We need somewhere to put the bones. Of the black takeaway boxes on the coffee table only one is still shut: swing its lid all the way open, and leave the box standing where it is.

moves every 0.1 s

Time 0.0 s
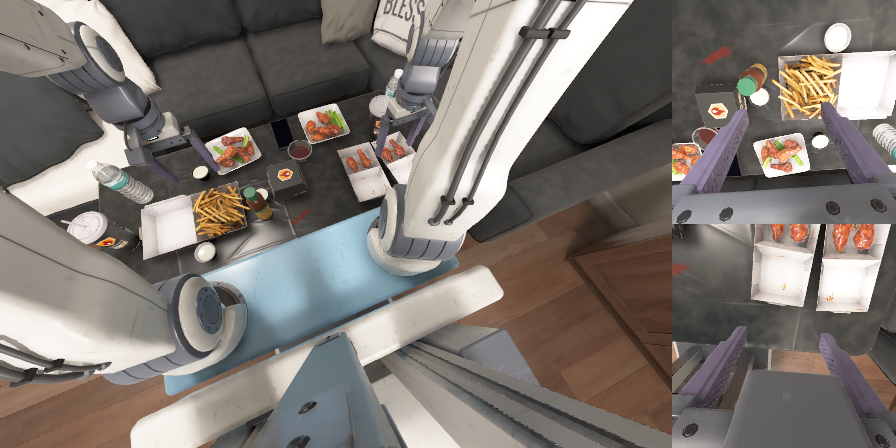C569 R538619350500600500593500537080e533498304 L420610325500600500407500463080e437499271

hold
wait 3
R493502505500495501496 L503504504499490497500
R485504510500490503500 L506508508498479494500
R477507514501485504496 L509512512496468491500
R472508516501483505500 L511513515495462490500
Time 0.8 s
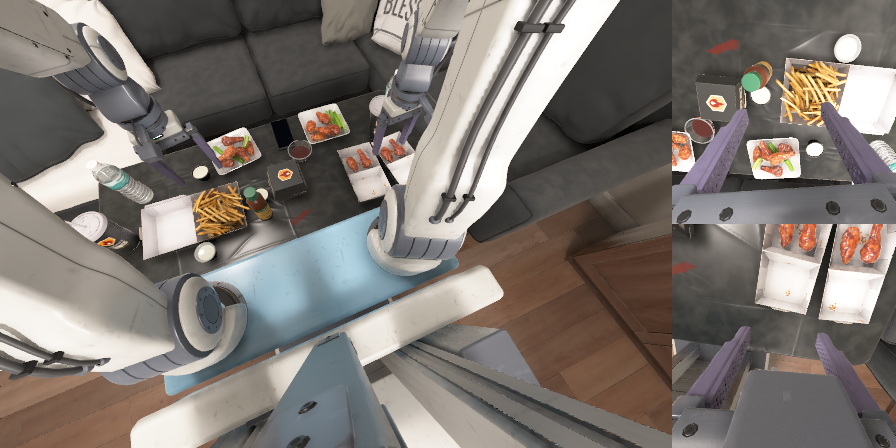C569 R534620353498600500589502546072e532499307 L421612327506600498416504445080e436501275

R468509517501481506496 L512515518494458489500
R464510519501479506500 L513517521492454488500
R460512519502477507496 L514519523490450487500
R457513519503476507500 L515520525488448486500
R454514518503475507496 L514521528486446485500
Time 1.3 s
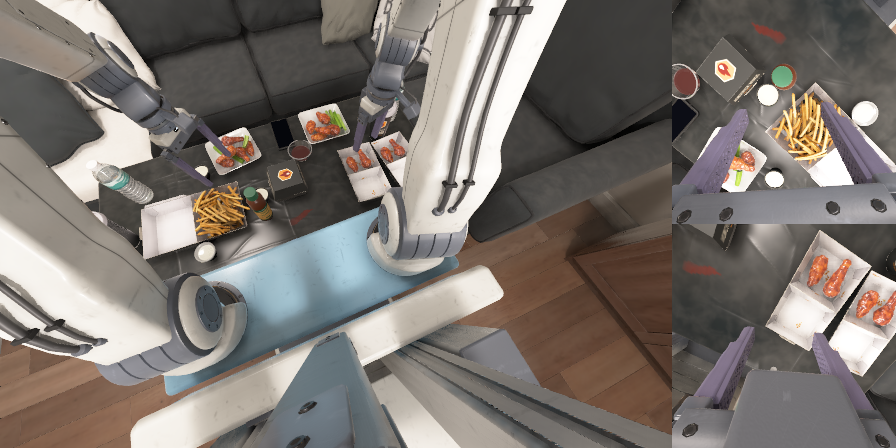C569 R518625361489599500570508571064e528503317 L427619336525597496472504404080e430508288

R451515516503474507500 L514522530484445485500
R448517514503473507496 L513524532482444484500
R447518512504473507500 L512525532480445483500
R446519510504474507500 L509526533479446483500
R446520507504474507500 L508527533478448483500
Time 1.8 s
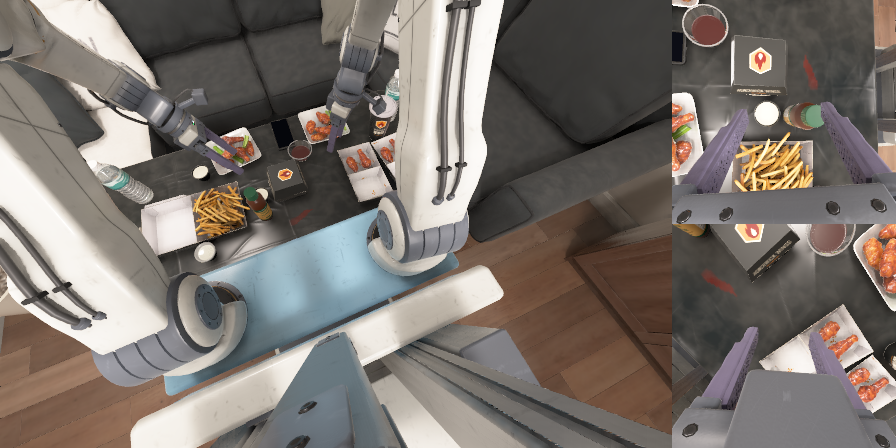C569 R496632367480598498536509593056e519510327 L433630349549587501548474416080e421521302

R447521504504475506500 L505527532477451483500
R447521501504476506500 L503528531478454482500
R449521498503477506503 L501529529478458483500
R451521496503478505500 L500529526479462483500
R455521493503480505496 L499529523481466484500
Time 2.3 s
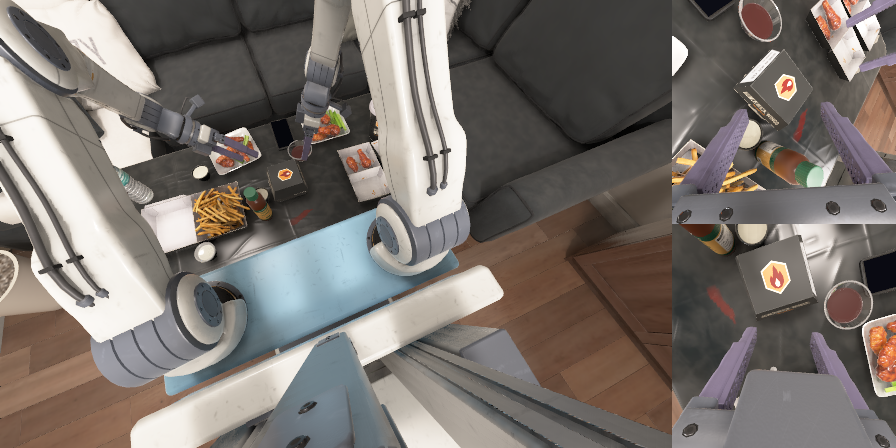C569 R474642368473596494500506600059e507519335 L434642362565575512575438476080e413538312

R457521491503482504500 L498528520482469485500
R462520490502484504500 L496527517484473487500
R465518490502485503500 L496525515486477488500
R470516490502487503500 L496522512488481490500
R474514490502489502500 L497520509490484491500
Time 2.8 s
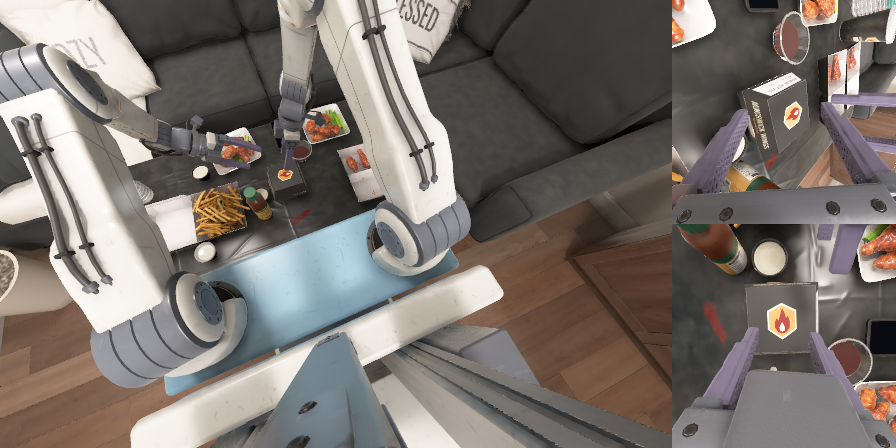C569 R458650364470595491476502597055e497527337 L433653370572565522562424520080e408553317

R479512491501491502500 L497517507491487493500
R484510492501493501500 L497514505493489494500
R489507494500495501500 L498510504495493496500
R492505496500497501500 L499507502497495498500
hold
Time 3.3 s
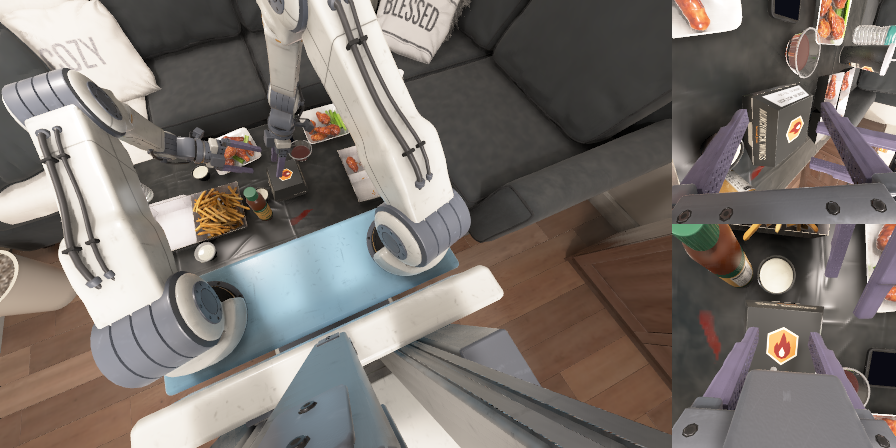C569 R451654361470595489466500594055e492531337 L432659372574562527551422537080e406560318

hold
hold
L500500500
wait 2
R493504497501500498500 L500501500
R485508494501500497500 L500501501500501500500
